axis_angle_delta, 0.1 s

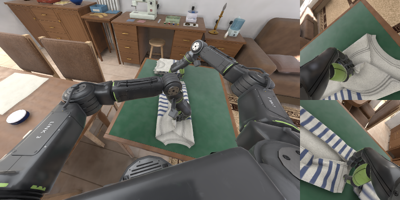R 577 -313 787, -5 -12 -99, 35 93 -13, 29, tips 15 24 124, 21 69 125, 4 69 125, -13 69 122, -28 71 109. L 306 -199 782, 7 20 -98, 35 91 21, 0, tips 15 -42 123, 21 -57 125, 4 -56 125, -12 -52 122, -27 -54 109. Base. Head -14 52. Camera 107 -10 1244, 59 -15 -79, -24 -97 1

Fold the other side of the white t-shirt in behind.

right position: -0.6 -1.1 0.8; rotation: 0.97 -0.16 0.16 0.5; thumb: 0.0 0.0 0.0; index: 0.0 0.1 0.0; middle: 0.0 0.1 0.0; ring: 0.0 0.0 0.0; little: 0.0 0.0 0.0
left position: 0.0 0.0 0.0; thumb: 0.2 -1.5 -0.6; index: -0.1 1.1 -0.4; middle: 0.0 0.4 -0.2; ring: 0.0 0.0 0.0; little: 0.0 0.0 0.0
base: 0.0 0.0 0.0
